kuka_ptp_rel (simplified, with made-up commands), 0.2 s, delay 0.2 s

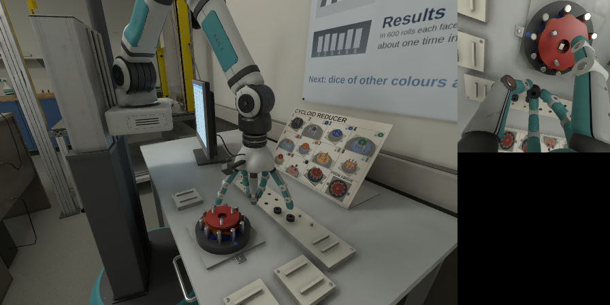R joints 54 36 112 0 32 -119, 350 -396 119, 0 0 -100, 42 91 0, 19, tips 0 -16 146, 91 -29 145, 10 14 146, -11 15 146, -90 -29 145. Torso joints 671. Base. Camera 162 -835 436, 25 90 -37, 96 -28 -3

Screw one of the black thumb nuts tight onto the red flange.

PTP_REL {A1 1.55, A2 -1.05, A3 3.33, A4 0.29, A5 -2.41, A6 -17.09}
GRIP(3.9)
